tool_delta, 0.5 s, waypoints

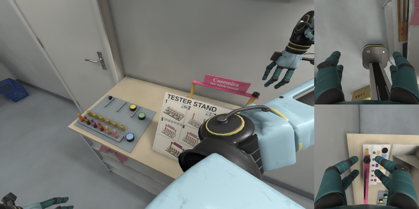R 505 317 466, 0 100 1, -38 1 -92, 36, tips 19 -26 131, 19 26 131, -19 27 131, -19 -27 131. L -352 545 13, 0 100 0, 64 0 77, 112, tips 19 66 131, 19 -66 131, -19 -66 131, -19 66 131. Base. Head -50 45. Camera 606, 0 70 71, 100 0 0

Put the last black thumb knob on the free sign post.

R500500478500500500501t500499500i500500500m500500500r500500500 L500500500500500500500 B499500500
